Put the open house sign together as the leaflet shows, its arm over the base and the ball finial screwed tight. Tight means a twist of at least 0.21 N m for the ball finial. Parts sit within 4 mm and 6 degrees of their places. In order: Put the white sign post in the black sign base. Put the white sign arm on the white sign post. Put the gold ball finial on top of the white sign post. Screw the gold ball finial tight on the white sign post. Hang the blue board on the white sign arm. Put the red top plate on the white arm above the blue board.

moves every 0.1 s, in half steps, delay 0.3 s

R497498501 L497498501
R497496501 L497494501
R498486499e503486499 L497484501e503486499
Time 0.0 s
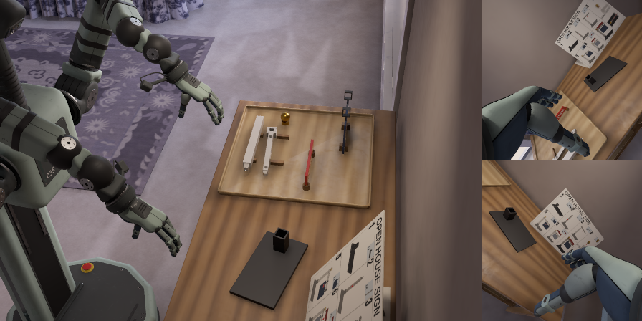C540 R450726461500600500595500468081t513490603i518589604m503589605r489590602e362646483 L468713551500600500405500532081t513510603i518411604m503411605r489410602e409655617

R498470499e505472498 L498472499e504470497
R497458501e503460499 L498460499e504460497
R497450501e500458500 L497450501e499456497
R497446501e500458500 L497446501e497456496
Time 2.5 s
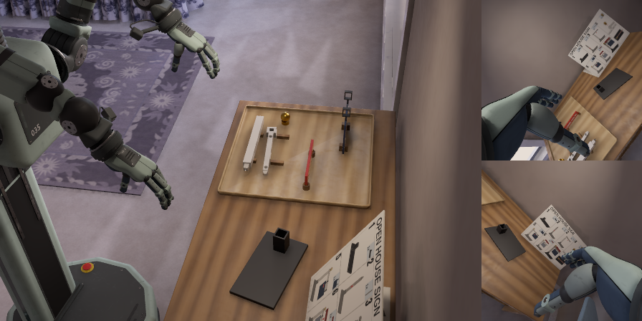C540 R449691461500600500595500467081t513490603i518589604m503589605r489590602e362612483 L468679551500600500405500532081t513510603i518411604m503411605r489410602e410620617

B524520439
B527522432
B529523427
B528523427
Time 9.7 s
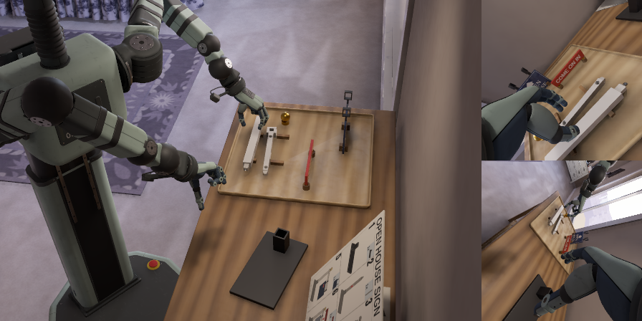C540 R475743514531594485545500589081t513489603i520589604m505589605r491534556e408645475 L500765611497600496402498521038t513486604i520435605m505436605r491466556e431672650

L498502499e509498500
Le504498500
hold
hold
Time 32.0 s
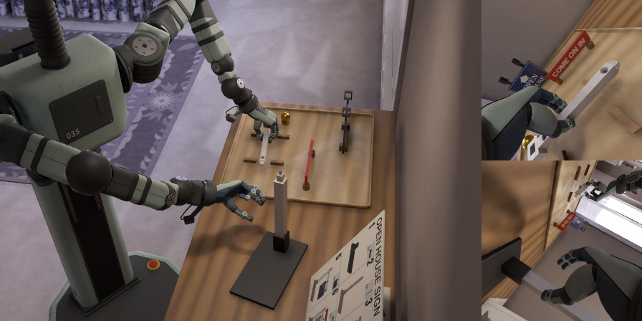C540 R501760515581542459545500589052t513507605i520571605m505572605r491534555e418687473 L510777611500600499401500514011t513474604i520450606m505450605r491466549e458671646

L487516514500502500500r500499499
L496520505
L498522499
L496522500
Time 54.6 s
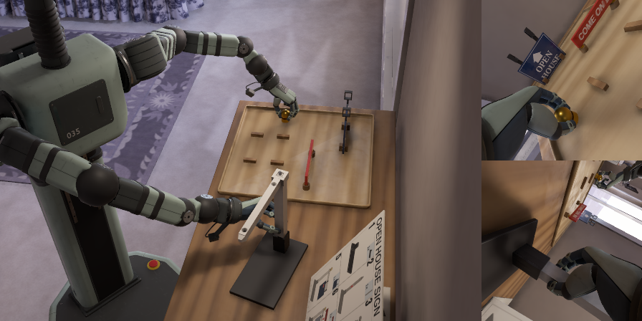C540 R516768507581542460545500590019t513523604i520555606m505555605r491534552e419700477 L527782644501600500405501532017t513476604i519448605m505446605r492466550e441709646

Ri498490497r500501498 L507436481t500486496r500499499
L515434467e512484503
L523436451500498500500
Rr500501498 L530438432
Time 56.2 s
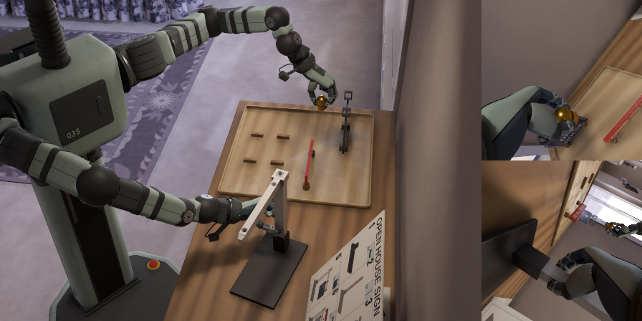C540 R516768507581542460545500590019t513523604i520555606m505555605r491535547e419700477 L550737597500600500403500526017t512476604i520448605m505446605r492464547e472692639

L509452416
L496464438500498500500
L490478464500498500500
L490486475
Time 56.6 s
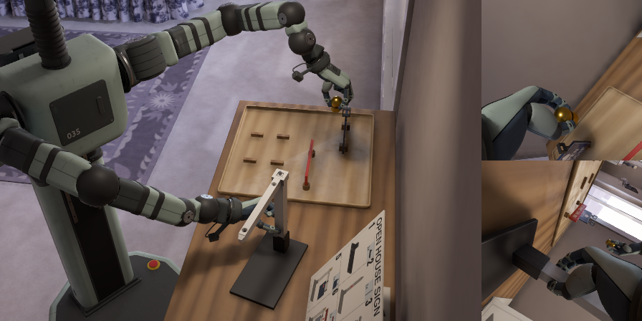C540 R516768507581542460545500590019t513523604i520555606m505555605r491535547e419700477 L558724575501600501403501523017t512476604i520448605m505446605r492464547e487684627

L490488475
L488488474
L487488472500498500500
Re503502504 L485488471e509480485
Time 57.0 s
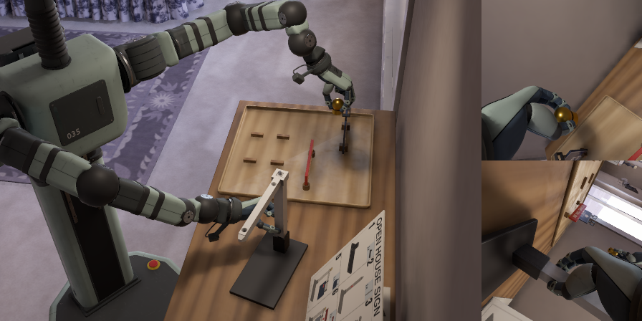C540 R516768507581542460545500590019t513523604i520555606m505555605r491535547e419700477 L557720567501600501402500522017t512476604i520449605m505446605r492464547e492681621

L472486456e508464479
L458480438501498498500e511450472
L448478427501496498500e512438459
L440480416500496500500e510424445
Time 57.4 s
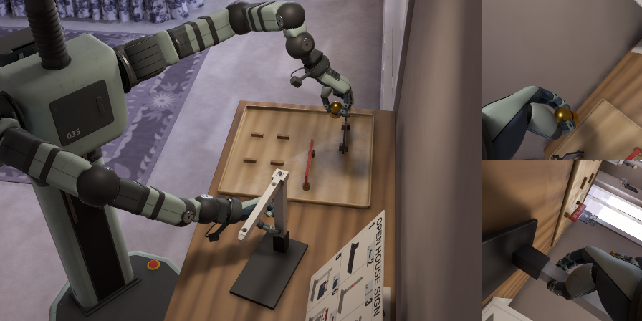C540 R516768507581542460545499590019t513523604i520555606m505555605r491535547e419700477 L555719562500600501402500521017t512476604i520449605m505446605r492464547e494678617

L436476410500496500500e506414432
L438474411500496500500e496406423
L437474413499496502500e486404416
L437476413499496502500e475408408
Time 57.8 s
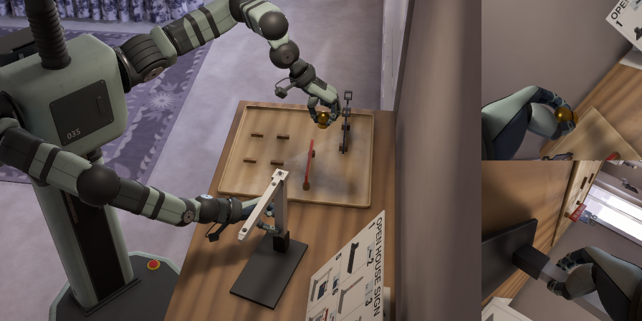C540 R516768507582542460545500590019t513523604i520555606m505555605r491535547e419700477 L544715544501600501402501518017t512476604i520448605m505446605r492464547e496665609

L439478414500496500500e465414402
L438480416500496500500e458428401
L440484421498496499500e456442406
L447494433t501487496m500509496e464464421
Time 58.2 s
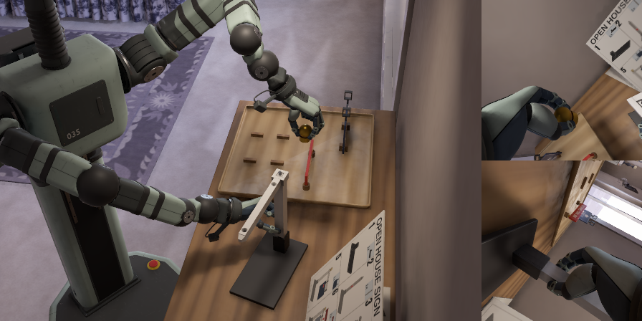C540 R516768507582542460545500590019t513523604i520555606m505555605r491535547e419700477 L531710525501600501401500515017t512476604i520448605m505446605r492464547e493644591

L458502447500498500500
L472510465
L482512478
L491510491
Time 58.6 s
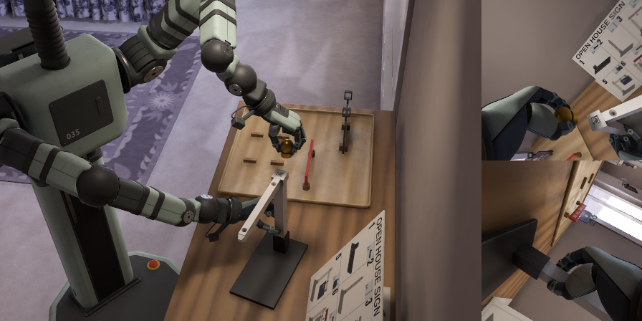C540 R516768507582542460544499590019t513523604i520555606m505555605r491535547e419700478 L521708511501600501401501513017t512476604i520448605m505446605r492464547e484631571

L495506497
hold
hold
hold
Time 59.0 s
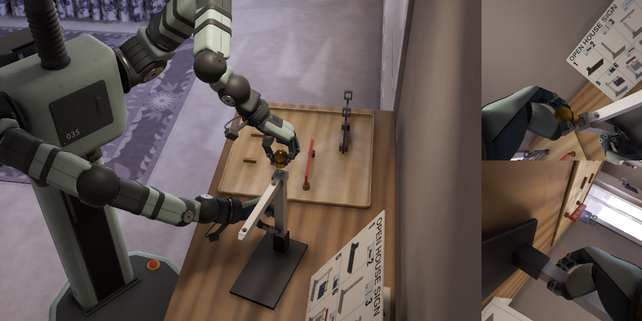C540 R516768507581542460545500590019t513523604i520555606m505555605r491535547e419700478 L517711505501600501401501512017t512476604i520449605m505446605r492464547e483631565

L496500500
L496502500501500498500
L496504500502500496500
L496506500503500495500
L496508500505500494500
L496510500505500494500
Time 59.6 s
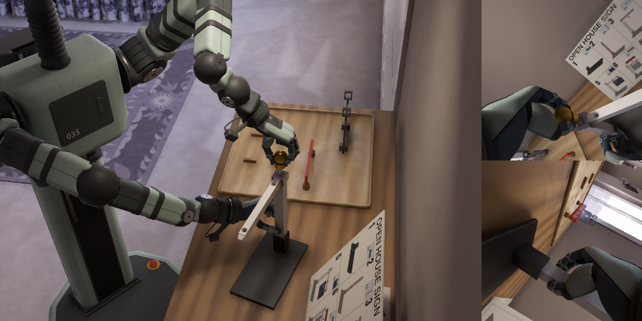C540 R516768507581542460545500590019t513523604i520555606m505555605r491535547e419700478 L517712505501600501401501512017t512476604i520449605m505446605r492464547e483631564

L494508499503500495500
L494506499503500495500
L496506500
L496508500503500499500
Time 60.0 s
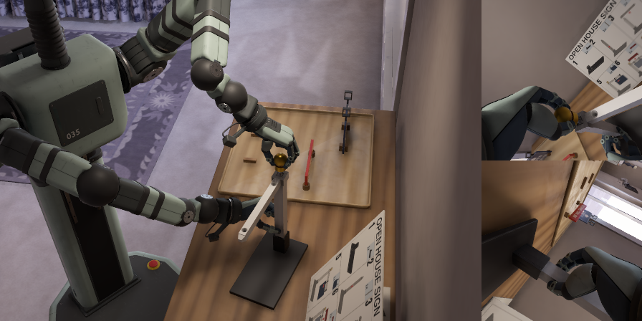C540 R516768507581542460545500590019t513523604i520555606m505555605r491535547e419700478 L517714505505600504401505513017t512476604i520449605m505446605r492464547e482632561

L497508501
L497508501501500498500
L497506501
R496498500 L496496500500500500500
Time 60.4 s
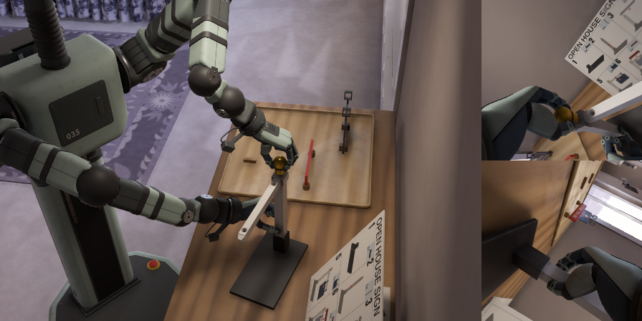C540 R516768507581542460545500590019t513523604i520555606m505555605r491535547e419700478 L517716505507600506401506513017t512476604i520449605m505446605r492464547e482632559

hold
Rt500516495m500491497r500501500
hold
hold
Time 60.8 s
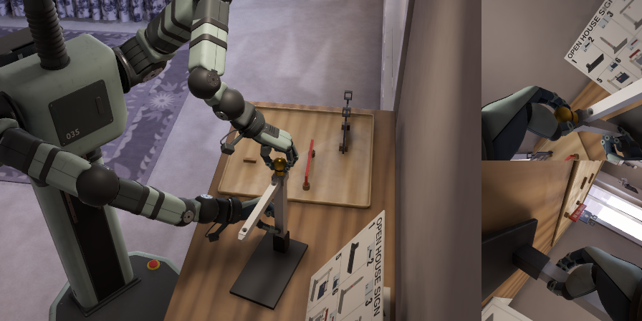C540 R516768507582542460545500590019t513523604i520555606m505555605r491535547e419700478 L517717506508599506401507513016t512476604i520449605m505446605r492464547e482632558

Lt502487496
L497498501500508500500
L496498500502528501500
L495498502504552502500
L496498503506580505500
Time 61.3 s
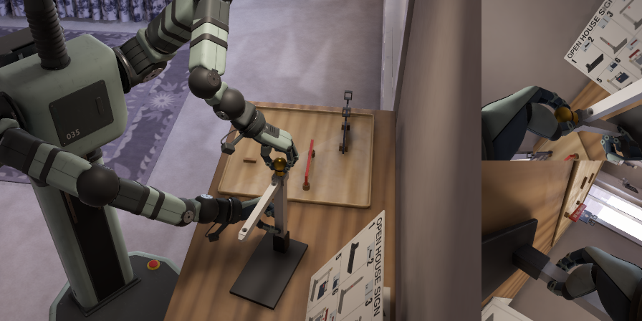C540 R516768507581542460545500589019t512523604i520555606m505555606r491536547e419700478 L517717505508600506401507513017t512476604i520449605m505446605r492464547e482632558

L497498501508598506500
L497498501507606508500
L496498500507606508500e533558589
L496498498508610506500
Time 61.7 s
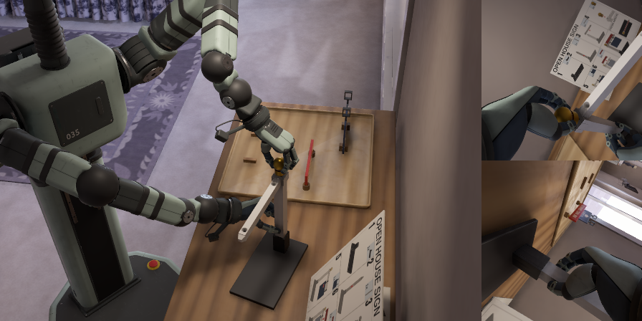C540 R516768507582542460545499589019t512523604i520555606m505555606r491536547e419700478 L517717506508600506417503556017t514477604i520449605m505447605r492464547e486634572

L496498498508612506500
L497496501507612508500t498485496m500507497
L497496501509608509500t498488497i499505498m500505498
L496496500508590506500t499496499i500502499m500502499
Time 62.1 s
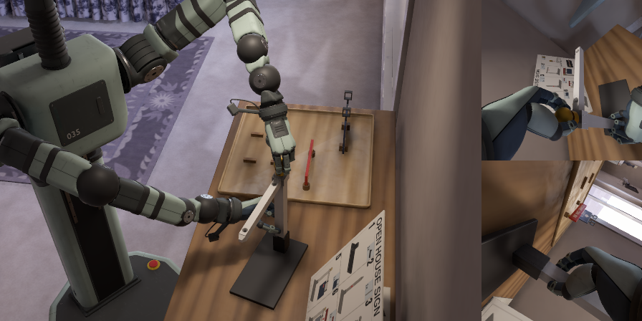C540 R516768507581541459545500589019t512523604i520555606m505555606r491536547e419700477 L517717506508600505483496598017t514478604i520449605m505447604r492464547e493644591

L496496500507566503500t500499500i500499500m500500501
L495496502504536500500t500500499m500499500
Li500499500m500499500
Lt499500500i500499500m500498500
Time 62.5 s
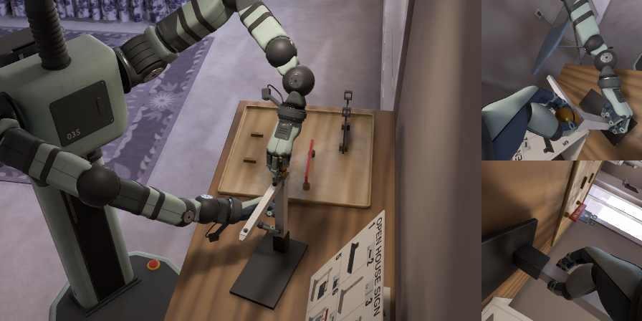C540 R516768507581542460545499589019t512523604i520555606m505555606r491536547e419700477 L517717506506600504552493585019t514480604i520449605m505447604r492464547e495645583

Lt500502500i500497500m500497500
Lt499506500i500490500m500492500r500501502
Lt498510500i500486500m500489501r500501504
Rt502516495 Lt498508500i500489500r500502505
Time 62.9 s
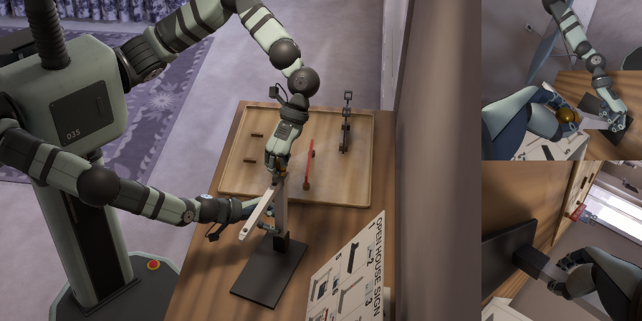C540 R516768507581541459545500589019t512523604i520555606m505555606r491536547e419700478 L517716506507600505560492579022t515481604i520447605m505445604r492464547e494644579

Lt499503500r500501505
L497498501499500502500t499499500r500501504
L499496502498500504500r500500503
L499492502495500506500
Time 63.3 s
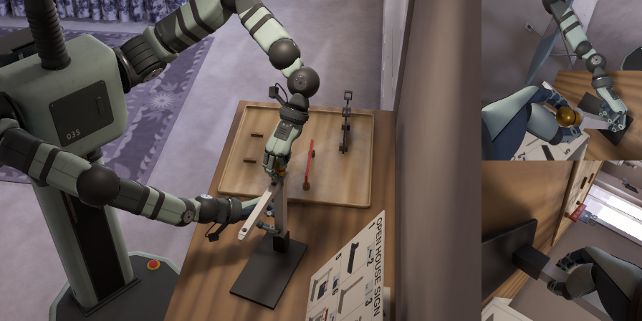C540 R516768508581542460545499589019t512523604i520555606m505555606r491536547e419700478 L517716506507600505560491579043t513490604i520434605m505434605r492466552e494643579

L499488502494500508500
L499490502494500508500
L497492501495500506500
hold
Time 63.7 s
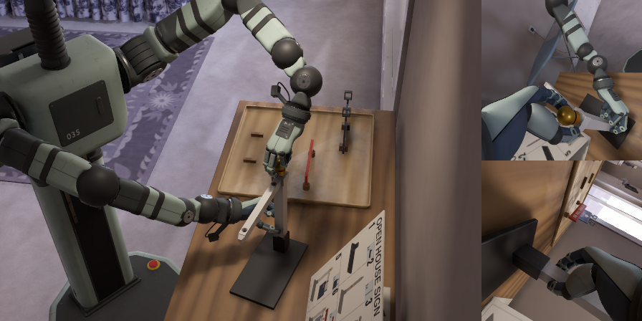C540 R516768508581542460545500589019t513523604i520555606m505555606r491536547e419700478 L517715506504600503560496580042t513488604i520433605m505434605r492466555e495644579

hold
hold
L496498498500480500500
L497498501500458500500
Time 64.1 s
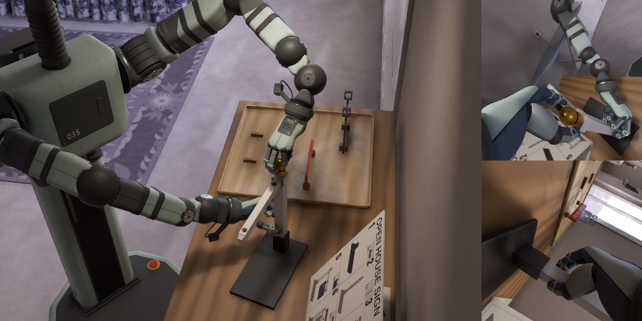C540 R516768508581542460545500589019t513523604i520555606m505555606r491536547e419700477 L517714506500600500560500580042t513488604i520433605m505434605r492466555e496646581

L496498503500434500500e502516552
L495496502501416498500
L495496502503408499500
L496498500500408500500
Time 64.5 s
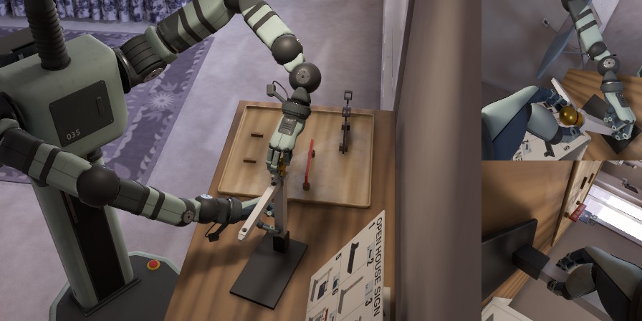C540 R516768508581542460545499589019t513523604i520555606m505555606r491536547e419700478 L517714506499600500542500591042t512488604i520433605m505434605r492466555e496647585

L496500498500406500500
L496498498501406498500e491474476
L496496498501406498500
L498498499500406500500
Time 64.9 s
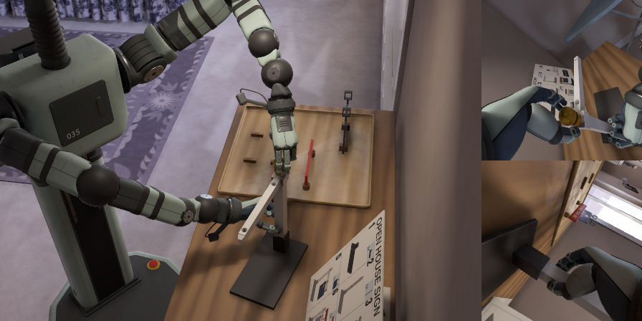C540 R516768508581541460545500589019t513523604i520555606m505555606r491536547e419700477 L517715506499600500476499597042t512488604i520433605m505434605r492466555e494648595

L496498498500406500500
L496498498500410500500t500498500i500501500m500502500
L496498498501424498500t500495500i500505500m500505500
L496498500501446498500m500505500
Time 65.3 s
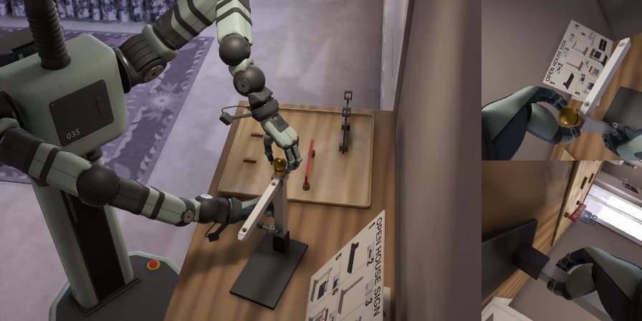C540 R516768508581541460545500589019t513523604i520555606m505555606r491536547e419700478 L517714506499600501419499559042t512488604i520433605m505434605r492466555e491639585

L496498500500470500500t500495500i500505500m500505500
Lt500496500i500504500m500505500
Lt500496500i500504500m500505500
Lt500496500i500504500m500505500
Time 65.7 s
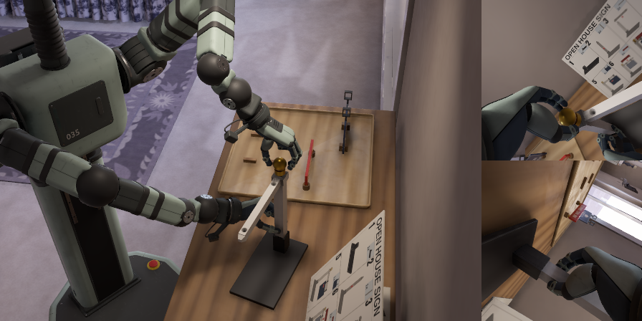C540 R516768507582542460545499590019t513523604i520555606m505555606r491536547e419700478 L517714506499600501401499514034t513484604i520437605m505438605r492466555e485633566

L497498501t500501500i500504500m500500499
Li500504500m500499499
Lt500498499i500499500m500502499
Lt500490498i499501499m500505499r500500499
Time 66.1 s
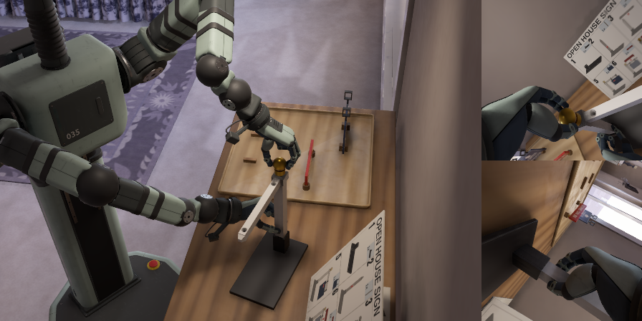C540 R516768508581541459545500589019t513523604i520555606m505555606r491536547e419700478 L517714506499600500401499512028t513482605i520441605m505441606r492466555e484633565

L496498500500504500500t501487498i499502499m500507499r500500497
L496498500498524499500t501488498i499505499
L497498501498548499500t501488498m500507498
L497498501500576500500r500500498e536534592
L497500501500600500500t499488498r500500498
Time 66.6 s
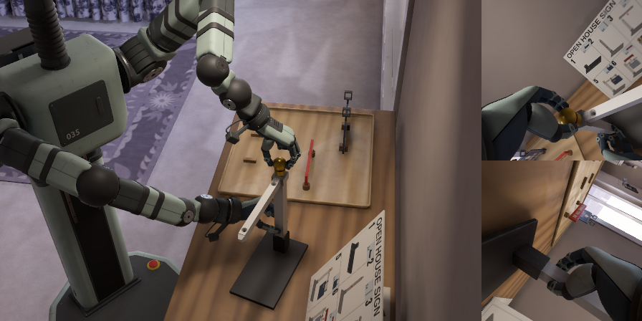C540 R516768508581542460545500589019t513523604i520555606m505555606r491536547e419700478 L517714506499600501401499513026t513481604i520442605m505442605r492466554e484633565

L497500501497610501500t499487497i499506499m499508497r500500498
L497500501498614499500t499485496i499507498r500500498
L496500498498614499500t499484495m500509496r500500498
L496500498498614499500m500509497r500499498
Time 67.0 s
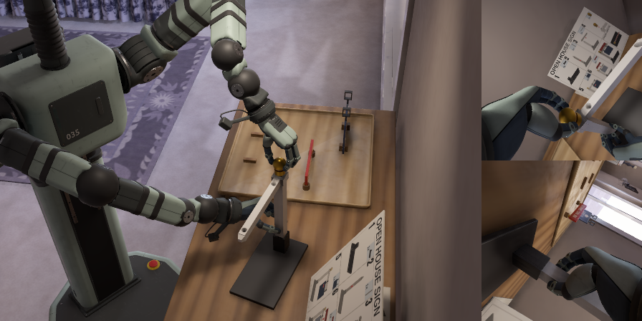C540 R516768508581541460545500589019t513523604i520555606m505555606r491536547e419700478 L517714506499600501421499561026t514480604i520442605m506442605r492466551e491639583

L498500499500612500500r500499498
L497500501500612500500t499484496
L497500501499612502500
L496500500499614502500r500499499
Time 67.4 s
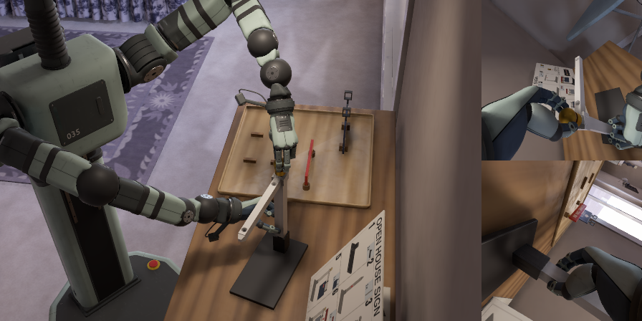C540 R516768508581542459545500589019t513523604i520555606m505555606r491536547e419700477 L517714506499600500493500600025t514480604i519443605m505443605r492466549e495648594

L496500498500614500500
L494500499500608500500t499488497i500505499m500507498
L494500499500590500500t499496499i500502499m500502499
L496500500500562500500t500501500i500499500m500499500r500501501
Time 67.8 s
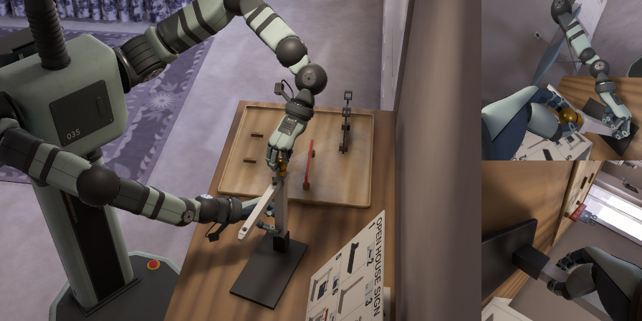C540 R516768508581542460545500589019t513523604i520555606m505555606r491536547e419700477 L517714506499600500561501579025t514480604i519443605m505443605r492465548e496646578

L496500500502514501500
L496500500503466499500t500501500i500499500m500499500
L497500501501426498500t500501500i500499500m500499500
L495498502501402498500t500503500i500497500m500497500
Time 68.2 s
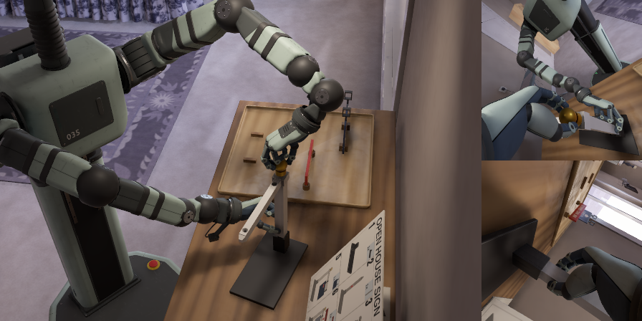C540 R516768507582542460545499589019t513523604i520555606m505555606r491536547e419700478 L517714506499600499599501515027t514481604i520442605m505442605r492464547e493646558

L495496502502392501500t500504500i499495500m500496500e519516615
L494496499502390501500t500503500i500496500
L496498500501390498500t499502500m500497500r500501503
L496498498501392498500r500501505
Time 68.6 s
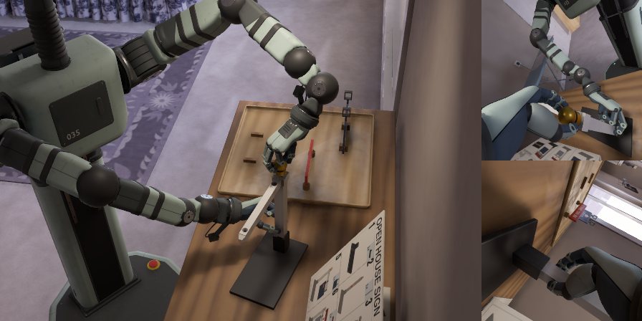C540 R516768507581542460545499589019t513523604i520555606m505555606r491536547e419700478 L517715506499600500587501550030t514482604i520440605m505440605r492465548e495645572

L496496498501392498500
L498496499501390498500r500500504
L498498499501392498500r500500503
L496498498501392498500e486458445
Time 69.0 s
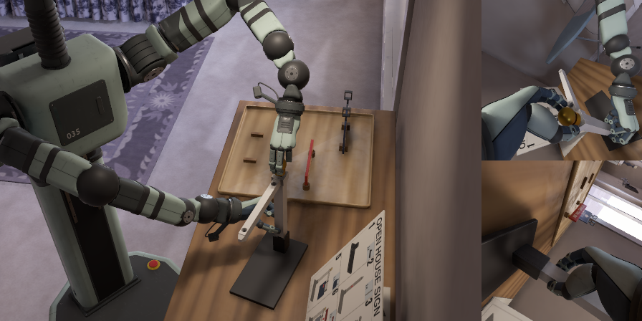C540 R516768508581541459545500589019t513523604i520555606m505555606r491536547e419700478 L517715506499600500513500599037t513486604i520436605m505436605r492466550e496649593

L497498496501390498500
L497498496500394500500t500498500i500501500m501502499r500500501
L496498498500412500500t500495500i500504500m501505499
L497498501501436498500m500505500
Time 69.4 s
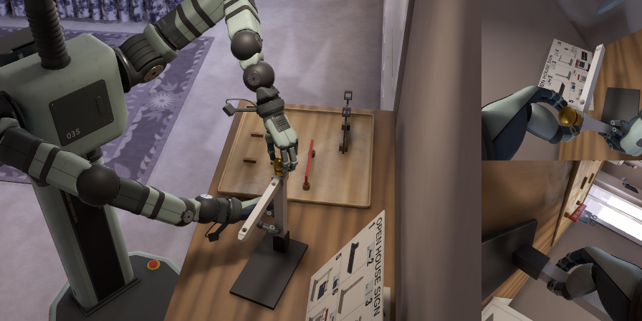C540 R516768508581541459545500589019t513523604i520555606m505555606r491536547e419700478 L516714506499600501437499578038t513486604i520436605m505436605r492466555e493643590

L497498501501466498500t500496500i500504500
L497498501500492500500t500496500i500504500m500504500
L497500501500522500500m500505500
L497500501500548500500t500501500i500504500m501500500
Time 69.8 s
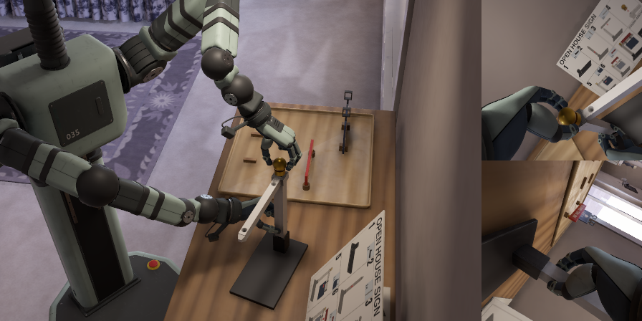C540 R516768507582542460545499590019t513523604i520555606m505555606r491536547e419700478 L517714506499600500403499525031t513483604i520439605m506439605r492466556e487634570

L496498503499576502500t500495499i500501500m500502499r500500499
L497498501499596502500t500487497i499503499m500505498r500500498e537558608
R498498499 L496498500497608501500t500481495i499506498m499508497
L496498498498610499500t500484495r500500497
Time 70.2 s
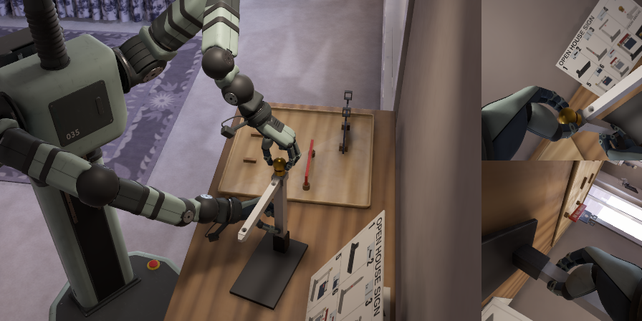C540 R516768508582542460545500589019t513523604i520555606m505555606r491536547e419700478 L517714506499600501407499537028t514482605i520442605m505442606r492466556e488635574

L496498498498610499500t500484496i499509498m500509497
L497498496498610499500r500500498
L496498498498610499500r500500498
L496498500497610501500i499508498r500500498
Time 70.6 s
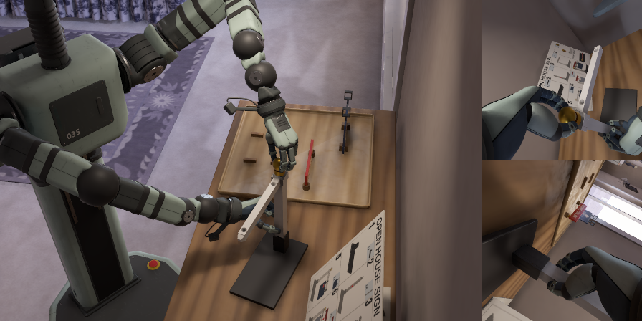C540 R516768508581542459545500589019t513523604i520554606m505554606r491536547e419700478 L516715506498600501458499591025t514479604i520441605m505442605r492466553e494647594

L496498500497610501500
L496498500497610501500t499484496r500500498
L496500500498610499500
L496500500500606500500t499488497i500505499m500506498
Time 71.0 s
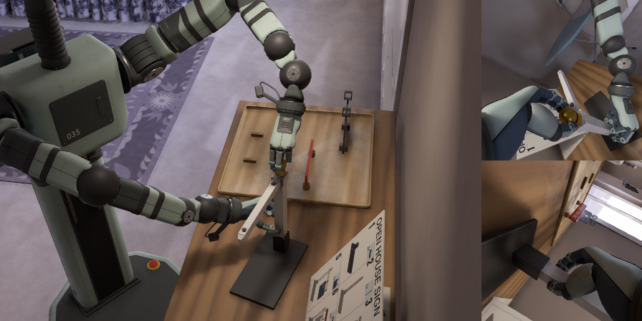C540 R516768508581542460545500589019t513523604i520554606m505554606r491536547e419700477 L517714506499600501537500593025t514480604i520442605m505442605r492466551e496648588

L494500499500586500500t500496499i500502499m500502499r500500501
L493500501500558500500t500501500i500499500m500499500
L495500502500512500500
L496498503502464501500t499500500i500499500m500499500
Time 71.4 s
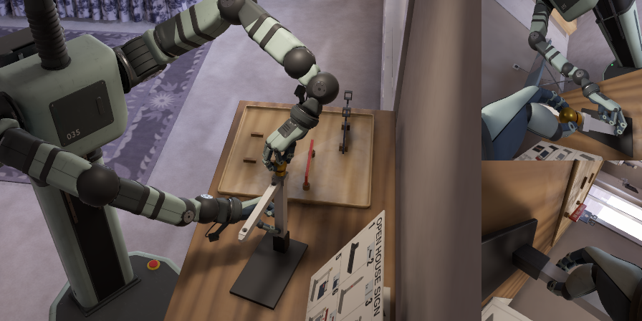C540 R516768508581542460545500589019t513523604i520555606m505554606r491536547e419700478 L517714506499600500593501538025t514480604i520442605m505442605r492466549e494645564

L496500503502424501500t499500500i500499500m500499500
L496500503500402500500t500502500i500497500m500497500
L496498503501394498500t501504500i500495500m500496500e520520618
L496496500501392498500t501504500i500497500
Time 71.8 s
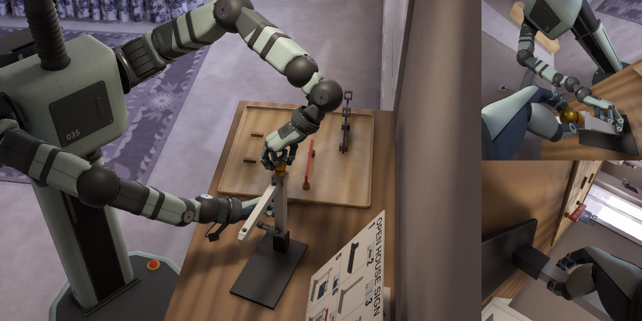C540 R516768508582542460545499590019t513523604i520555606m505555606r491536547e419700478 L517714506499600500596501526029t514482604i520441605m505441605r492466550e493645561

L496498498501392498500t500503500i500498500m500497500r500500502
L495498497500390500500t499501500r500500504
L496498498500390500500i500499500r500500504
L498498499501390498500r500500503
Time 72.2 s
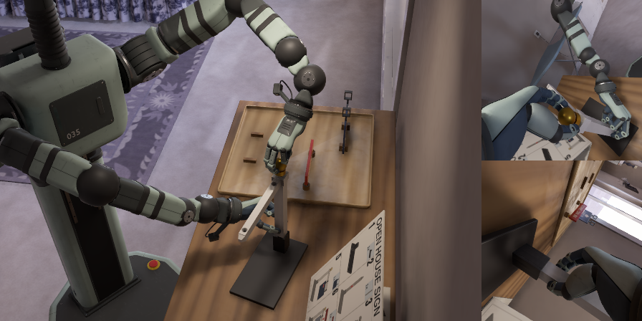C540 R516768508581541459545500589019t513523604i520554606m505554606r491536547e419700478 L517715507499600500560500580034t514484604i520437605m505438605r492466550e497648585

L498498499501392498500r500500502
L496496498501392498500
L496496498500390500500e480444411
L497498496500394500500t499498500i500501500m500501500
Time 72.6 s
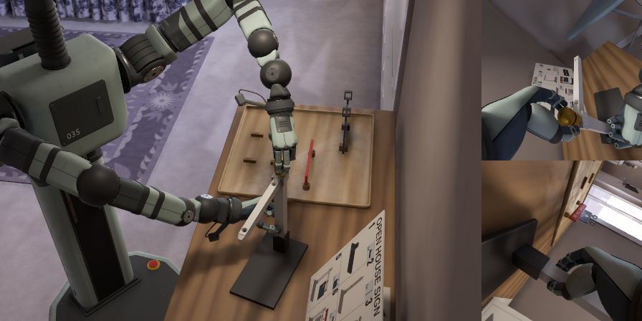C540 R516768508581541459545500589019t513523604i520554606m505554606r491536547e419700478 L516715506499600500473499596038t513486604i520436605m505436605r492466554e495649595

Rt501515496m500491496 L499498497501414498500t499495500i500504500m500505500
L498498499501438498500
L496498503500464500500t500495500i500504500m500505500
Lt500496500i500504500m500505500
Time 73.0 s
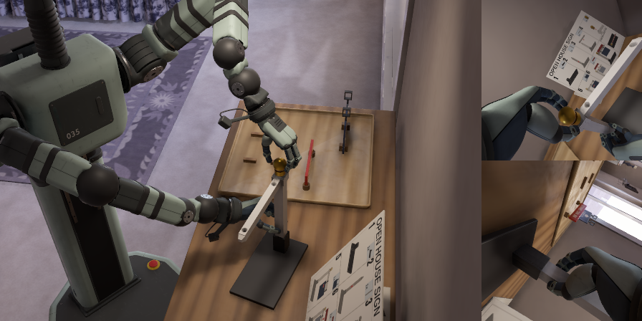C540 R516768508581542460545500589019t513523604i520555606m505555606r491536547e419700478 L516715506499600500417499556038t513486604i520436605m505436605r492466555e490638579

Lt500496500i500504500m499500500
Lt500501500i500501500m500499500
L496500498500504500500t501494499i499501500m500503499
L496500498500522500500t501487497i499504499m500507498r500500498
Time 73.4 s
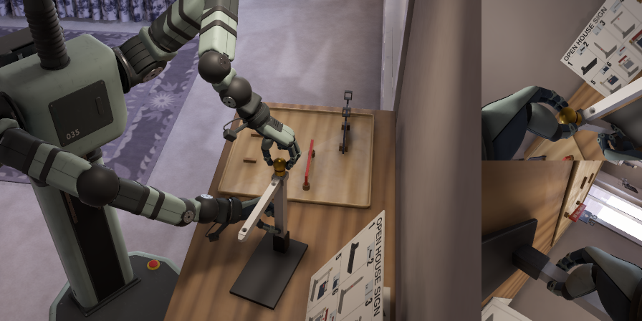C540 R516768508581542460545499589019t513523604i520554606m506554605r491536547e419700478 L517714506499600500402499519028t512481605i520440605m505441605r492466555e487634568

L497498501500548500500
L496498503500576500500t501487497i500506499m500507498r500500497
L496500503500598500500t500488497e536558607
L496500500497608501500t500487497i499507499m500507498r500500498
